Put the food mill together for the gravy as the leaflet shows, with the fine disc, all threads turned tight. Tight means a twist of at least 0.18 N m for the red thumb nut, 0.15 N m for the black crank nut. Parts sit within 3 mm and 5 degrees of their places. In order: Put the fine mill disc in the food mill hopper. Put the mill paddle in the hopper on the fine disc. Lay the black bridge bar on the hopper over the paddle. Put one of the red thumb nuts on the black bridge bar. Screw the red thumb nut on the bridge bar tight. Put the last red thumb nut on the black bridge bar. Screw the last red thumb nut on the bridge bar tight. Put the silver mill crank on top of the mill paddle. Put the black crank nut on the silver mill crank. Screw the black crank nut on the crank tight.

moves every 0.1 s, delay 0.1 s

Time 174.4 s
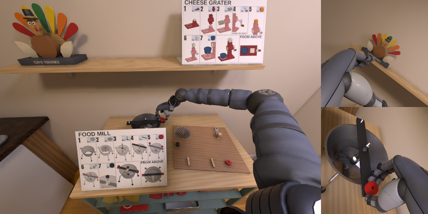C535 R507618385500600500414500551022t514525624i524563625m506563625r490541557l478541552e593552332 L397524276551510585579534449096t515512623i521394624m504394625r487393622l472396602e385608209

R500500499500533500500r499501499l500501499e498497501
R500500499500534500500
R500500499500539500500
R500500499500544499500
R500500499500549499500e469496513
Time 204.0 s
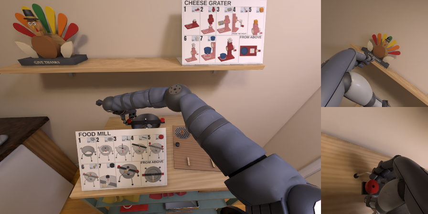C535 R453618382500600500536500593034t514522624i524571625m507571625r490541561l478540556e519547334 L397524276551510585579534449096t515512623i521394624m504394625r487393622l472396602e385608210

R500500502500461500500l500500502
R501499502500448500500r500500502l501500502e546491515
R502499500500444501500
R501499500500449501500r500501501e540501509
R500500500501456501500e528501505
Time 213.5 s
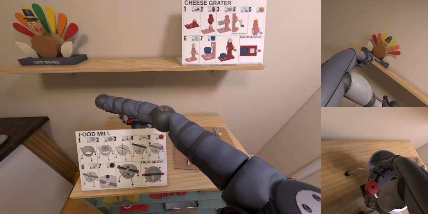C535 R454618382500600500572500569035t515522624i524572625m507572625r490540562l478539556e507565327 L397524276551510585579534449096t515512623i521394624m504394625r487393622l472396602e385608210

R500500500500464500500r500500502l501500502
R502500500500456501500r500500502
R502499500500450501500r500500502l501500501e555497521
R500499500499446500500r500500502l500500501
R499499499500445500500e548499511
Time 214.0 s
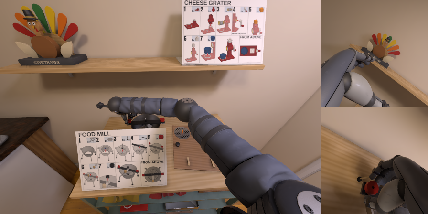C535 R453618382500600500503500600034t515522624i524571625m507572625r490540565l479539559e529564338 L397524276551510585579534449096t515512623i521394624m504394625r487393622l472396602e385608209

R499500499500448501500
R500500500500452501500e532500504
R500500501500455501500
R500499501500459501500e512502501
R499499501499462501500
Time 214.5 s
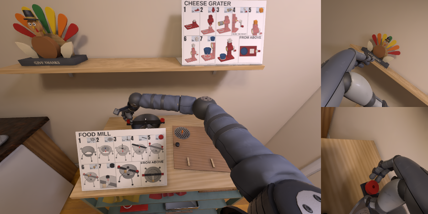C535 R453618382501600500423500563034t515522624i524571625m507572625r490540566l478539559e548564342 L397525276551510585579534449096t515512623i521394624m504394625r487393622l472396602e385608210

R499499501500462501500
R499500500500461501500
R500501501500461500500i500501500
R500500500500471500500t500504500i500497500m500496500
hold
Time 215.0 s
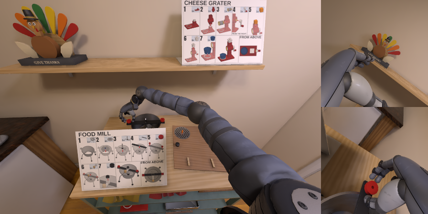C535 R453618382500600499400500499035t515522624i524571625m507572625r490540566l478539559e543569341 L397524276551510585579534449096t515512623i521394624m504394625r487393622l472396602e385608209

R500499500501497500500m500496500
Rt500499500i500497500m500495500
hold
R500500500500500500500i500497500m500495500
Ri500497501m499500500
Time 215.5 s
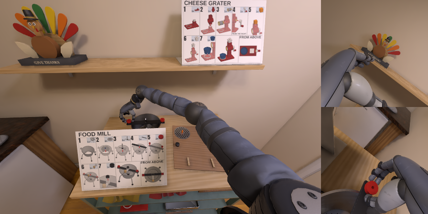C535 R453618382500600500400500493027t515524624i524567625m507565625r490540566l478539559e540569340 L397524276551510585579534449096t515512623i521394624m504394625r487393622l472396602e385608210

Ri500497501m500501500
Ri500496500
Ri500494500
Rt500501500i500498499m500499499
Rt500506499i499496499m500496499r500500499l500500499
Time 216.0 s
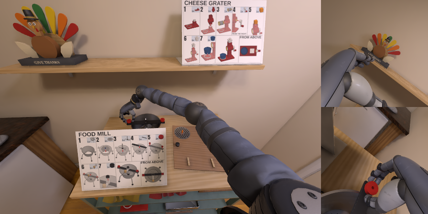C535 R453618382500600500400500493026t515523624i524563626m507566625r490540566l478539559e540570340 L397524276551510585579534449096t515512623i521394624m504394625r487393622l472396602e385608210

Rt501511498i499495498m499494498r500500497l501500497
hold
R501500500500510500500t500508499r500500497
R501500500500525500500i499494499m500496499r500500497l501500498
R501500500500535500500l500500498e524487504
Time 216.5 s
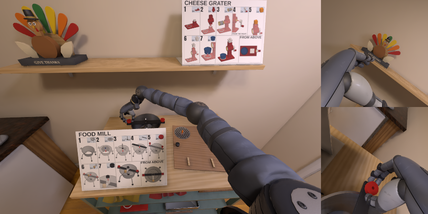C535 R453618382500600500400500504022t515526624i524562625m506564625r490540563l479539556e542569340 L397524276551510585579534449096t515512623i521394624m504394625r487393622l472396602e385608210

R501500500500538500500t501509498i499494498r500500497l500500498
R501500500500538500500t502510498i499493498m500494498r500500497l500500498
R501500500500538500500t502511497m500493497l500501498e499492501
R501501500499541500500r500501498l500501498
R501501500499544500500r500501498l500501498
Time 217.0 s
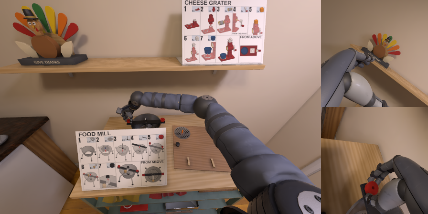C535 R453617382500600500421500561022t514527624i524562626m506564625r490540559l479540553e549563342 L397524276551510585579534449096t515512623i521394624m504394625r487393622l472396602e385608210

R501500500500547500500t502510498
R501500500500551499500e464497494
R500501499500554499500r499501499l500501499 Le500500497
R500501499500555499500e448501485
R500500499500552499500
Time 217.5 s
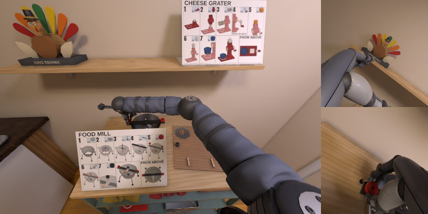C535 R453618382499600500509500600021t515526624i524562626m507564625r490541557l478541551e533562339 L397524276551510585579534449096t515512623i521394624m504394625r487393622l472396602e385608209

R500500499500547499500t502511497r500502499
R500501498499541500500t502509498i499495498m500496499r500501500
R500501498499527500500t501504499i500498499m500498499
R500500498500512500500t500499500i500501500m500501500r500499500
Rt500498500i500502500m500502500r500499500
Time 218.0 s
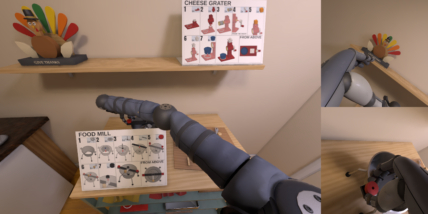C535 R454618382500600500571500571022t515526624i525562626m507564625r490542556l478542551e509564328 L397524276551510585579534449096t515512623i521394624m504394625r487393622l472396602e385608209

Rt500496500i500503500m500503500
Rt500495500i500504500m500503500
Rt500497500i500509500m500504500r500499502l500499501
Rt501500500i499507500r500499506l501498505
R500500500500499500500i499504499m500503500r500499505l500499504
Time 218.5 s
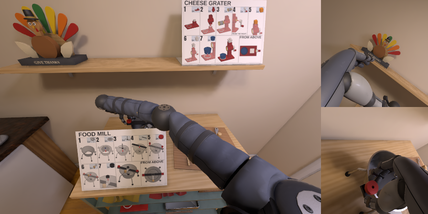C535 R453618382500600500572500570033t514521624i525570626m507569625r490541557l478541551e507564328 L397524276551510585579534449096t515512623i521394624m504394625r487393622l472396602e385608209

R500500501500485500500l500499503e519496512
R501500501500469500500i500499500r500500502l501498503
R502500500500460500500r500500502l501498503
R502500500500453500500r500500502e551495522
R500499500499448500500r500500502
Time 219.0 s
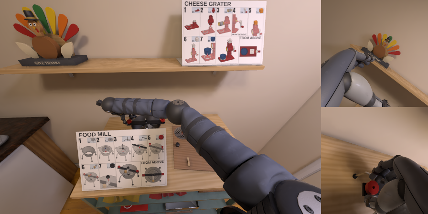C535 R453619382500600500532500595034t515522624i524571625m507572625r490540563l479538557e520563335 L397525276551510585579534449096t515512623i521394624m504394625r487393622l472396602e386609209

R499499499499446500500r500500502l500501501
R499499499500446501500r500500502e544500510
R500500500500450501500l500501501
R500499501499454501500l500500501e525500503
R500499501499457501500
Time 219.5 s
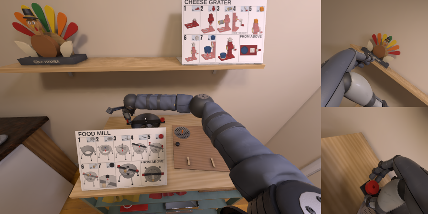C535 R453617382501600500440501580034t515522624i524571625m507572625r490540566l479539559e544561342 L397524276551510585579534449096t515512623i521394624m504394625r487393622l472396602e384607209

R500499501500460501500
R499500500500462501500
R500500501500462501500
R500501500500461501500
R500500500500465500500t500504500i500495500m500495500
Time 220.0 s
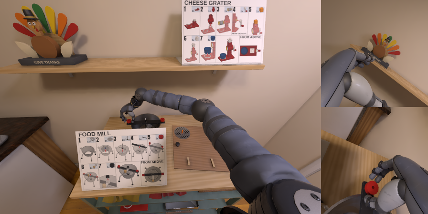C535 R453618382500600500402500519034t515522624i524571625m507572625r490540566l478539559e547566341 L397524276551510585579534449096t515512623i521394624m504394625r487393622l472396602e385608209

R499500500500478500500
Ri500494500
Rt500499500i500494500m500495500
Ri500494500m500495500
Ri500494500m500495500
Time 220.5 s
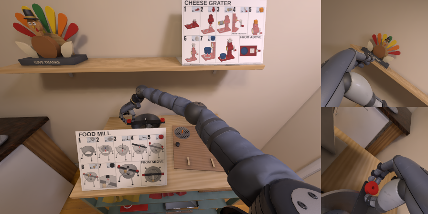C535 R453618382500600499400500493025t515524624i524564626m507565625r490540566l478539559e540569340 L397524276551510585579534449096t515512623i521394624m504394625r487393622l472396602e385608209

Rt500502500i499498499m499499499
R501500500t500507499i499497499m499498499r500501499l501501499
Rt501512498i499496498m499497498r500500497l501500497
Rt501510498
R501500500500504500500t501510498i499493498m500494498r500500497l501500497e506496501
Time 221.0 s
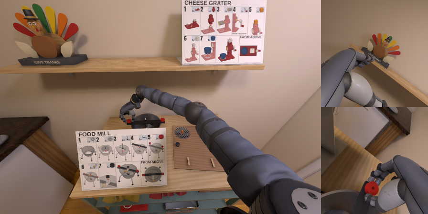C535 R453618382500600500400500493022t515526624i524562625m506564625r490540564l479539558e540569340 L397524276551510585579534449096t515512623i521394624m504394625r487393622l472396602e385608209

R500500500500518500500t500509498r500500497l501500497e517493503
R500500501500531500500r500500497
R501499501500537500500t501510498r500500497l500500498
R501500500500538500500
R501500500500538500500t501512498i499493498m500493498r500501497l500501498e504496501
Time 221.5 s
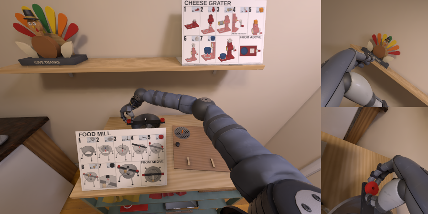C535 R453618382500600500405500531022t515526624i524562625m506564625r491540560l479539554e547565342 L397524276551510585579534449096t515512623i521394624m504394625r487393622l472396602e385608209

R501500500500539500500t501512497
R501500500500542500500
R501500500500545500500t502511497r499501499l500501499
R501500500500550500500
R501500500499553499500
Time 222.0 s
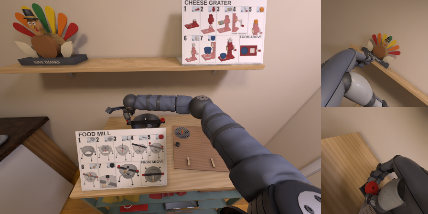C535 R453618382500600500460500591021t515527624i524562626m507564626r490541557l479541552e544563341 L397524276551510585579534449096t515512623i521394624m504394625r487393622l472396602e385608209

R501500499499554499500r500501499l500501499
R501500499500554499500e447501483
R500500498500550500500
R500500499500545500500
R500500498500534500500t501507499i499496499m500496499r500501500
